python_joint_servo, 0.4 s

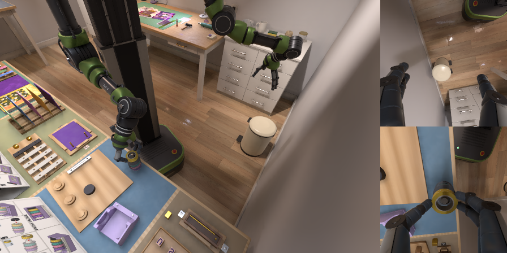R joints -9 -7 94 -40 -83 -93, 430 -234 107, 0 0 -100, -29 96 0, 42, tips 0 -29 145, 12 29 146, -12 30 147. L joints 41 33 51 -27 -113 -45, 443 594 168, 0 0 -100, -100 0 0, 126, tips 0 75 145, 12 -74 147, -12 -74 147. Torso joints 843. Base. Camera 882 -278 761, -51 40 -76, 59 81 3
right.servo_j([-0.161, -0.122, 1.637, -0.695, -1.442, -1.631])
right.gripper.move(0.042)
right.move_thumb(0.000, -0.029, 0.145)
right.move_index(0.012, 0.029, 0.146)
right.move_middle(-0.012, 0.030, 0.147)
left.servo_j([0.712, 0.570, 0.887, -0.474, -1.979, -0.785])
left.gripper.move(0.126)
left.move_thumb(0.000, 0.075, 0.145)
left.move_index(0.012, -0.074, 0.147)
left.move_middle(-0.012, -0.074, 0.147)
torso.move(0.843)
base.move(0.000, 0.000, 0.000)

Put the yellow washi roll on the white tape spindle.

right.servo_j([-0.153, -0.137, 1.645, -0.684, -1.413, -1.619])
right.gripper.move(0.027)
right.move_thumb(0.000, -0.018, 0.142)
right.move_index(0.012, 0.019, 0.144)
right.move_middle(-0.012, 0.019, 0.144)
